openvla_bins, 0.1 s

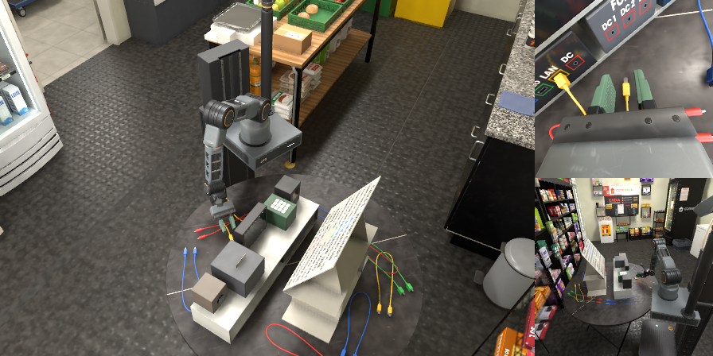R -163 208 1842, 35 92 -20, -91 29 -29, 32. Base. Camera 1535, 1 -70 -72

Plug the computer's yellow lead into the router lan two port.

129 131 132 128 130 130 76 128 128 128
